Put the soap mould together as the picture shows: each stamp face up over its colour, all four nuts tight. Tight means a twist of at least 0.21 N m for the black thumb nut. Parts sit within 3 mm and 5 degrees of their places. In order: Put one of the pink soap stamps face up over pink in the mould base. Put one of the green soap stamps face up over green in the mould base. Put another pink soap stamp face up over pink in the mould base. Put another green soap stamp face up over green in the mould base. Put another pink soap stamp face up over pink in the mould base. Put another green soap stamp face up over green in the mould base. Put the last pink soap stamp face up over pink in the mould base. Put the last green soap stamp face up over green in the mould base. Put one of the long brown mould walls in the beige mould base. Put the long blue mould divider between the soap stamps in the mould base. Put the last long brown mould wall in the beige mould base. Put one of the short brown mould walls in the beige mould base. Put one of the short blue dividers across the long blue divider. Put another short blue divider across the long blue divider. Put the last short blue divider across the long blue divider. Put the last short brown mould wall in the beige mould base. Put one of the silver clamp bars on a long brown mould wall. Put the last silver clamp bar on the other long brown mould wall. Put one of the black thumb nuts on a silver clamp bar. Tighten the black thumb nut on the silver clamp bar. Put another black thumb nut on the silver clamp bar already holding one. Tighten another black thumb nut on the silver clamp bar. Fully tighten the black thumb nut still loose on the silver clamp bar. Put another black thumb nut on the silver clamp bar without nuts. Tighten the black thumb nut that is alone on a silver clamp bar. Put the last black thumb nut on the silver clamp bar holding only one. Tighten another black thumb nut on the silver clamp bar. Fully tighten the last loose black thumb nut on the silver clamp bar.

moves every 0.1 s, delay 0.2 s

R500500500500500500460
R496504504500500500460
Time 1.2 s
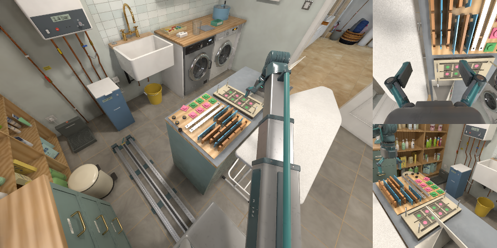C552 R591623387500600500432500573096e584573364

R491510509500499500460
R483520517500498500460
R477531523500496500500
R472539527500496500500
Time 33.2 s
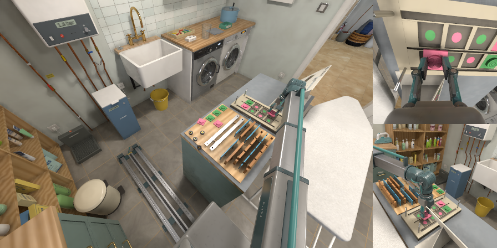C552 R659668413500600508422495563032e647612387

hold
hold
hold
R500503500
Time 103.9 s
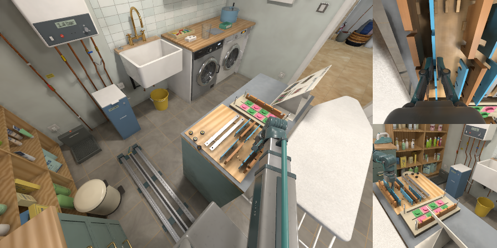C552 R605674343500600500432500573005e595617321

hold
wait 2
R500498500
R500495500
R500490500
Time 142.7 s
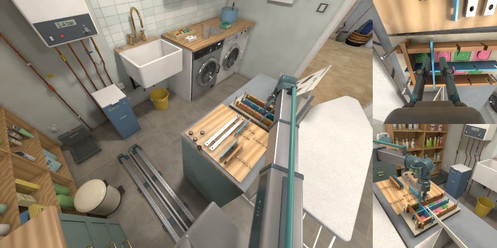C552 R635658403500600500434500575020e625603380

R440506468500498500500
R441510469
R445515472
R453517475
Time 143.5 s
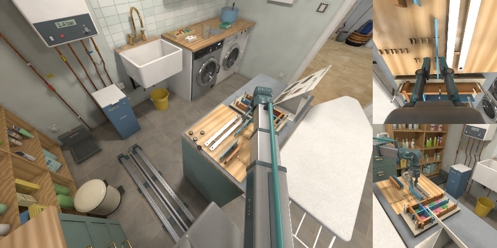C552 R598662383500600500433500574020e591607359

hold
R500500500
hold
R500501500
R500507501
R501514501
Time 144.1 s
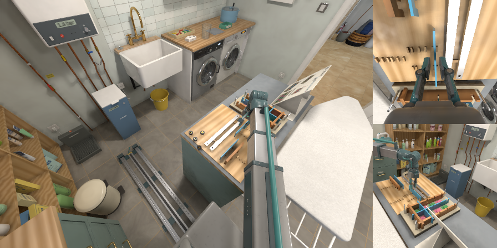C552 R595666382500600500432499573020e588610358

R501518501
R500519501
R500516500
R500512500
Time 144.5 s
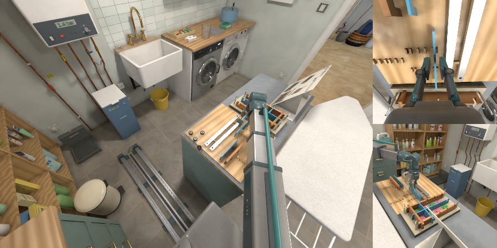C552 R595669382499600500432499573020e588613358

R500507500
hold
hold
hold
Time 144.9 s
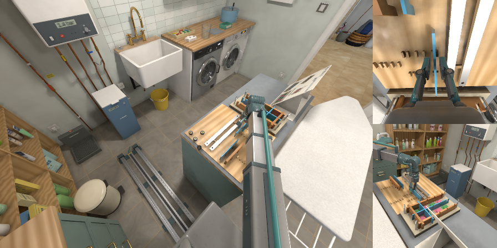C552 R595674382499600500432499573020e588617358

R500500500499500499480
hold
hold
hold
hold
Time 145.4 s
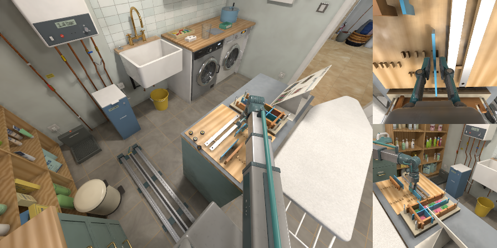C552 R595675382500600500432500573019e588618358

hold
hold
hold
hold
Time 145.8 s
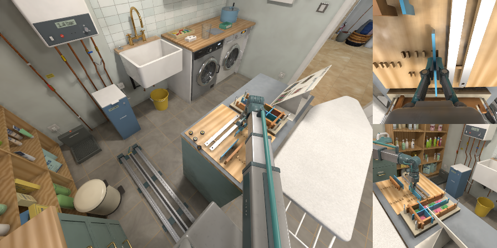C552 R595675382500600499432501573004e588618358

R500499500
R500497500
R500493500
R500488500
R500481500
R500475500
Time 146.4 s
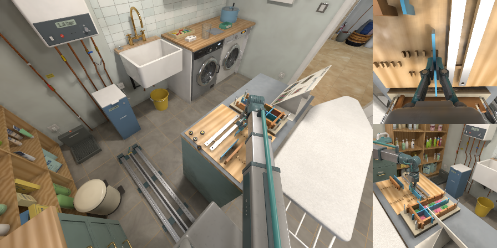C552 R595674382500600499432501573004e588617358

R500469500
R500467500
R500475500
hold
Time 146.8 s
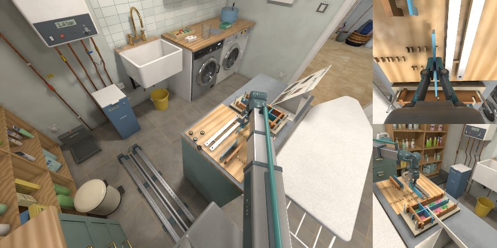C552 R595667382500600500432501573004e588610358

hold
hold
R504491503
R509483508
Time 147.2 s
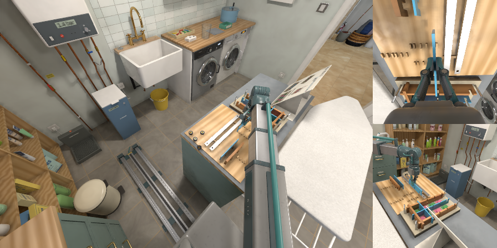C552 R595660382500600499432501573004e588605358

R520477519500501501500
R529478529
R538482537
R542487541500501500500
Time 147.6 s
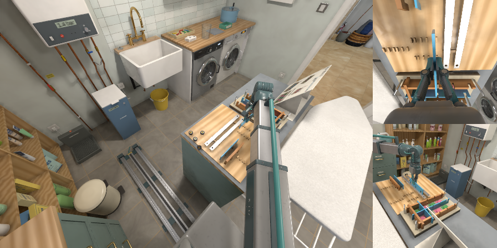C552 R599654386500600500432500574004e591601361

R544492543
R545497543
R544501543501501500500
R543505542
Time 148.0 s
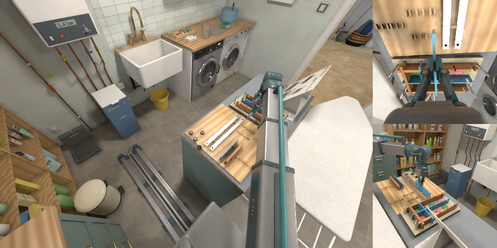C552 R613650400499600499433500574004e604596375

R539508538
R534512533500501499500
R525515524
R516516516
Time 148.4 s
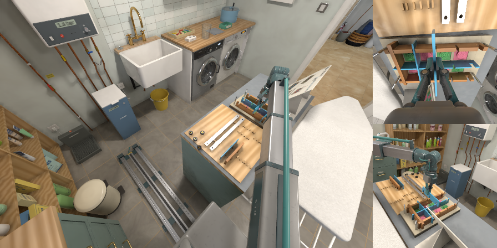C552 R626651412499600500434499575004e617597389

R507512508
hold
hold
hold
